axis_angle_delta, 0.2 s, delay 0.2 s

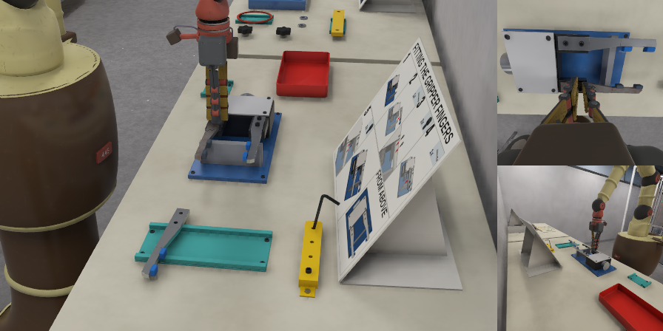R 464 43 90, 0 0 -100, 29 -96 0, 9. Base. Camera 984 -1097 691, -32 80 -50, 93 36 -1

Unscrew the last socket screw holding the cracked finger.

position: -0.2 0.2 -0.1; rotation: 0.01 0.01 1.00 34.0; gripper: 0.7
base: 0.0 0.0 0.0
